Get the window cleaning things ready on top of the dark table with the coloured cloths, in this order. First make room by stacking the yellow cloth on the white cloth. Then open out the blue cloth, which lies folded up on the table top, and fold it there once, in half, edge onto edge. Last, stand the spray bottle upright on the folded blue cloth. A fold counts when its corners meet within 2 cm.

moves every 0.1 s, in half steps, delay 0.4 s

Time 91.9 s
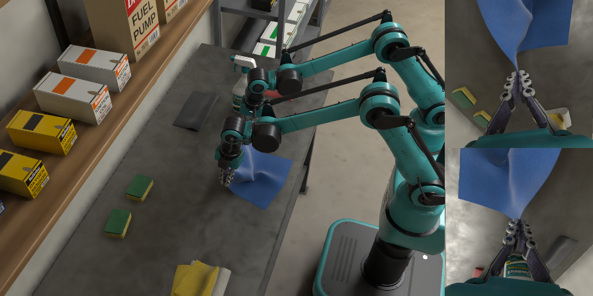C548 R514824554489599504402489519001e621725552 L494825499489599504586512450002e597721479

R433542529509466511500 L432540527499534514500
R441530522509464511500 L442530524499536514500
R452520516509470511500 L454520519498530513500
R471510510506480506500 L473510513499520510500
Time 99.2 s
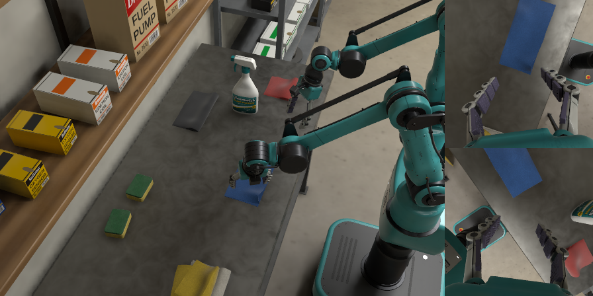C548 R562813564476596489459500591081e668703555 L516816492495594534599500517093e613710470

R551486521492448509500 L536572560487488498460
R548486519493452508500 L539584561489488497460
R536490511495462507500 L535586549492492498460
R521492504498478504500 L525576527495496498460
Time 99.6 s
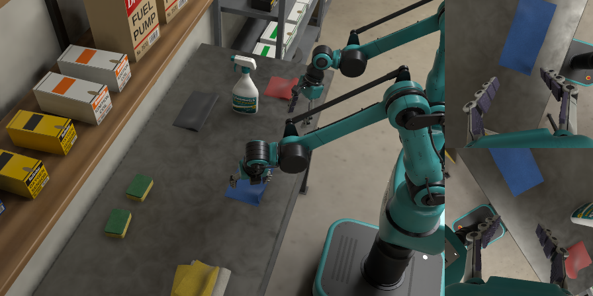C548 R565812565476596485449500586081e671703555 L518820495494595532598499519074e613711472

R510496501 L517560506497498499482
L511540487500500500500
L508526477
L505514472
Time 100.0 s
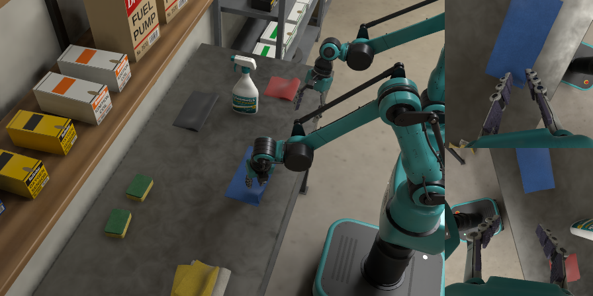C548 R572811568476594475428500569081e675703555 L524835505494596526597500525005e607714476

L503506469
L502500467
L502498467
L500498468
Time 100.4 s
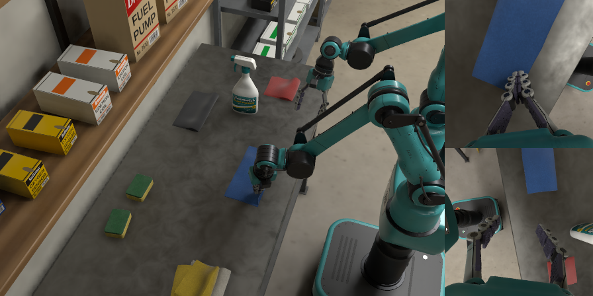C548 R573811568476594474426500568081e675703555 L526843503493596525597500525000e604716476

L498498469
L498498469
L498496469
L499496470
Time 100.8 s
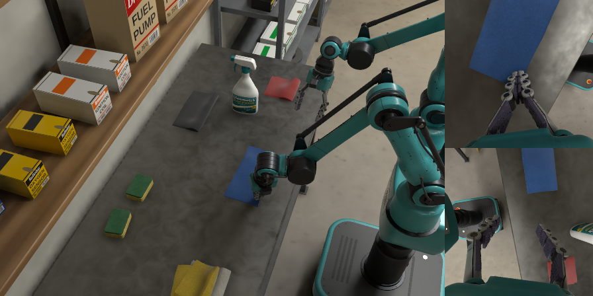C548 R573811568477594474426500568081e675703555 L526844497494596526597500525000e603716474

L499492470500500500514
L500480475500500500509
L497462483500500500525
L495440491
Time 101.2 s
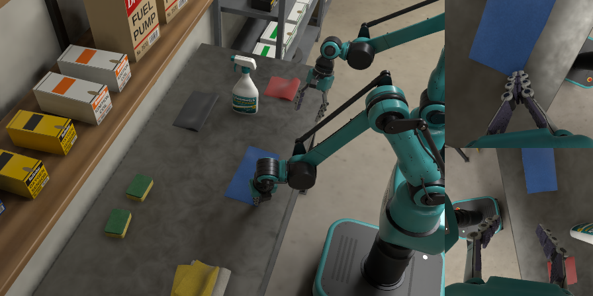C548 R573811568477594474426500568081e675703555 L525844491494596526597500525000e603716472

L493424499498500501527
L494426501
L496440505
L499464503
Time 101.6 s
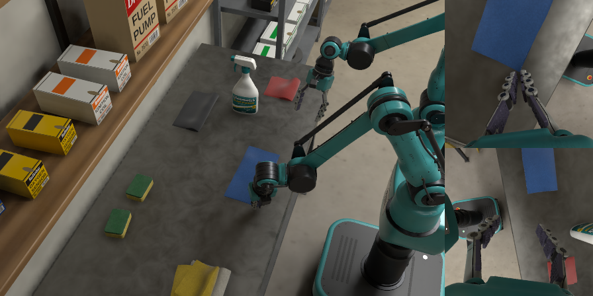C548 R573811568477594474426500568081e675703555 L524840487494596526597499525008e606714470

L499482503
hold
hold
hold
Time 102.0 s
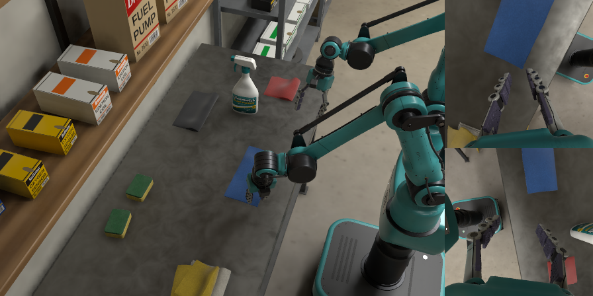C548 R573811568477594474426500568081e675703555 L523829487494597525597500525035e613711470

L498494517504502500506
L494490538509506500520
L487486570516512500500
L478482595522518502536
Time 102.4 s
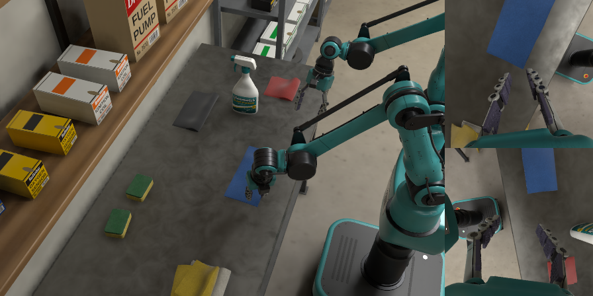C548 R573811568477594474426500568081e675703555 L523828488493597525597500525035e613710470

L474476621527522503500
L469474635531526503518
L468470642533528502500
L469468644534528504523
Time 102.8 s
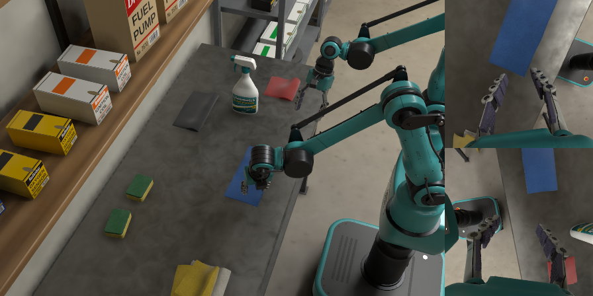C548 R573811568477594474426500568081e675703555 L520826498495594533598498519071e610712472

L472468645534526504500
L473472647536526503517
L478478648535526501500
L484486650532524500500
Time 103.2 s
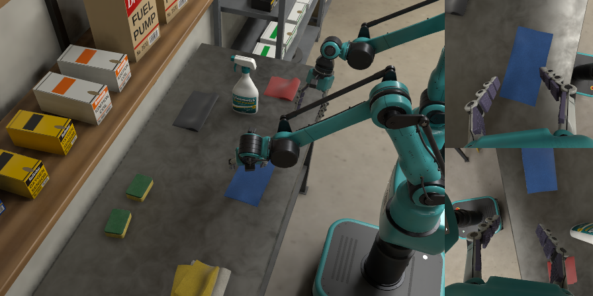C548 R573811568477594474426500568081e675703555 L515822522501587550600497503099e603716477

L492494647530520499500
L498500646526516497500
L504504645525516495500
L505508642523514496500
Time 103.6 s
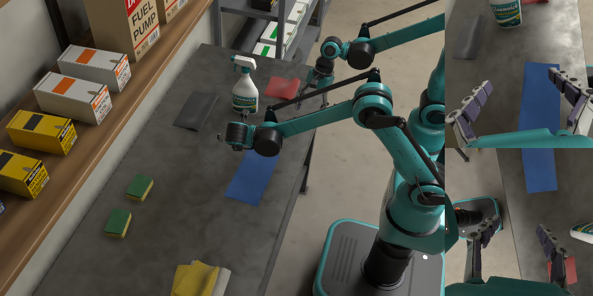C548 R573811568477594474426500568081e675703555 L510818548510575565599498486116e594723484

L506510628521514497500
L507510609519510496500
L507506577515508498500
L506504547
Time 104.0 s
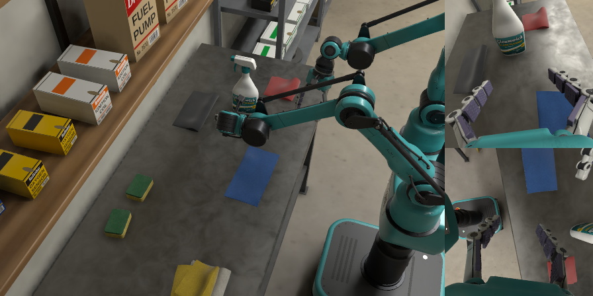C548 R573811568476594474426500568081e675703555 L510819573519565573597498476116e587733493

L504500523
L503498510503500501500
L501496502502500499500
hold
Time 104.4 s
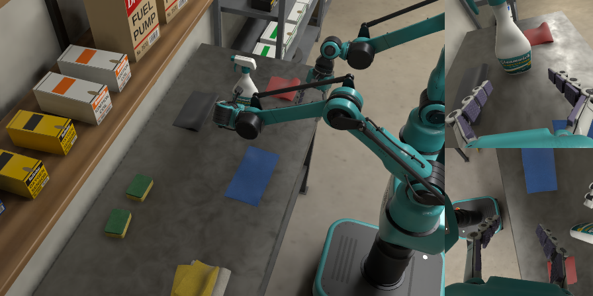C548 R573811569477594474426500568081e675703555 L511821589525558578595499470116e583741500

hold
hold
hold
hold
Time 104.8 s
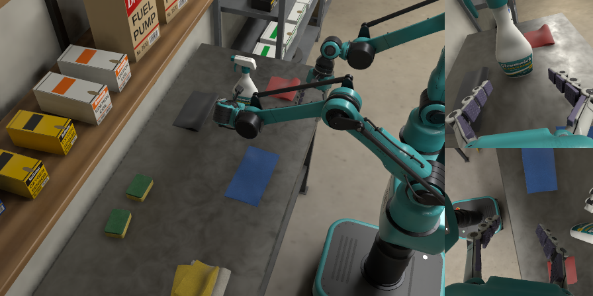C548 R573811568476594474426500568081e675703555 L511821590525557578595499470116e583742501

L501496497
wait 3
L504508516
L509520536
L515532558
L520536571
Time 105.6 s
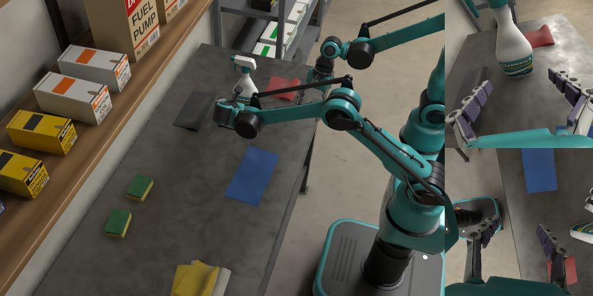C548 R573811568477594474426500568081e675703555 L511821590525557578595499470116e583742500

L521532569
L518526561
L516520553
L517516550
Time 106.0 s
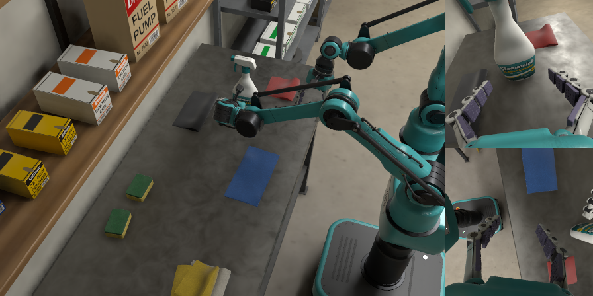C548 R573811568477594474426500568081e675703555 L513826599525557578595499470116e582746505

L515514547
L514510540501500502460
L509504525501500502460
L506500510500500500460
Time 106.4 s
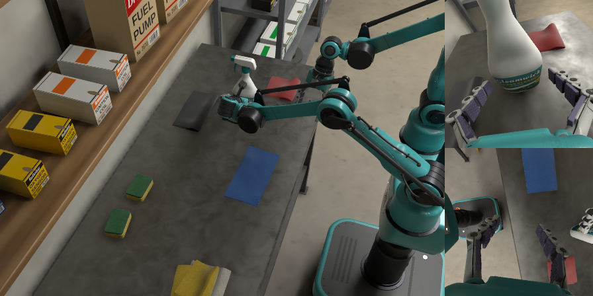C548 R573811568477594474426500568081e675703555 L516831609525557578595499470116e582751510

L503496501
L502496499500500500460
L502496499500500500490
L502492499500500500490
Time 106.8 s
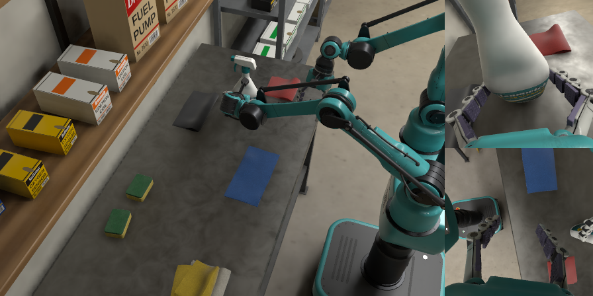C548 R573811569476594474426500568081e675703555 L518833614525557578595499470103e582753513

L502472499500500500490
L502448495
L504420482500498500500
L504406459502492499500
L504420426503480501500
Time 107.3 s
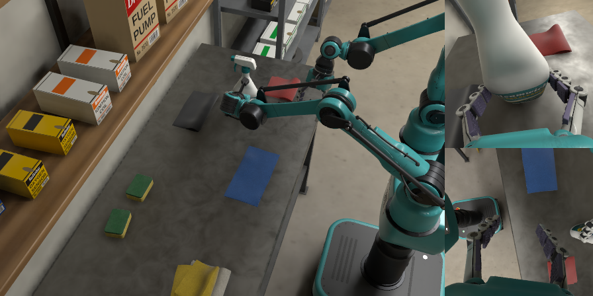C548 R573811569477594474426500568081e675703555 L518832615525557578595499470102e583753513

L503444397503466501500
L506472373500458500500
L510486361500456500500
L510492356500456500500
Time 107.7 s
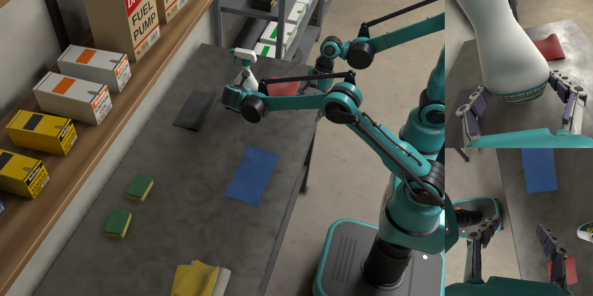C548 R573811569477594474426500568081e676703555 L518819609521557579597499475102e587741508

L510494356500456500500
L509494357499456498500
L509494354497454499500
L508494355497454499500
